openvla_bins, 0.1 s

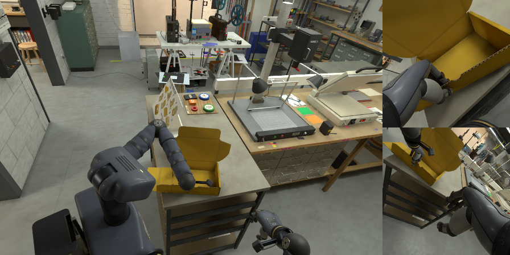R 251 389 817, -10 65 76, -13 -76 63, 43, tips 15 18 124, 21 76 126, 4 76 126, -13 77 122, -27 79 109. L -16 318 1116, -7 77 64, 0 64 -77, 0, tips 15 -34 124, 21 -46 124, 3 -47 125, -13 -48 122, -28 -49 110. Base. Camera 1860, 8 -77 -63

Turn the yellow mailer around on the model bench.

128 128 128 128 128 128 115 128 128 128 128 128 128 128 128 128 128 128 128 128 128 128 128 128 128 128 128 128 0 126 145 136 129 110 134 127 117 132 127 122 130 127 125 129 128 128 128
